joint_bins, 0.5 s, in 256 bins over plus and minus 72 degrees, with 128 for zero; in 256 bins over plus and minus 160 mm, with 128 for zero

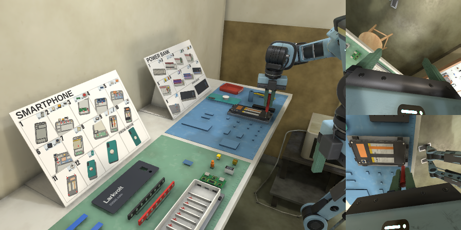R joints 58 61 -46 140 -109 104 164, 316 -266 917, 0 0 -100, -99 11 0, 11. L joints 124 93 -90 138 -80 100 -119, 290 389 1041, 0 0 -100, -25 97 0, 110. Torso joints 454. Base. Camera 530 855 1418, 15 -87 -46, -98 -17 0

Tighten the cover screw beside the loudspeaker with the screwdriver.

128 128 129 128 129 128 129 9 128 128 128 128 128 128 128 255 128 128 128 128
